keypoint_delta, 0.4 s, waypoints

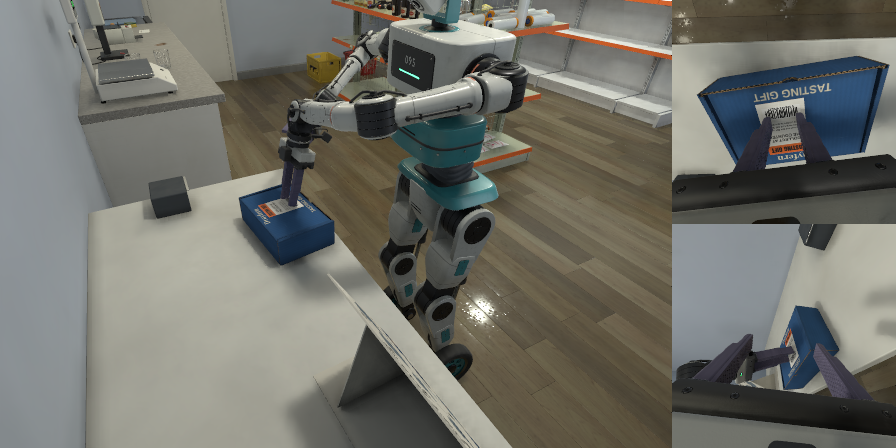R -158 564 1253, -44 26 -86, 13 96 23, 100. L -149 642 1037, -21 97 -14, 54 0 -84, 40. Base. Camera 1522, -1 58 81, 100 1 0

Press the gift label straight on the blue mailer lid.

R501500500500500499500500500 L502508501501500501501500501 B500500500
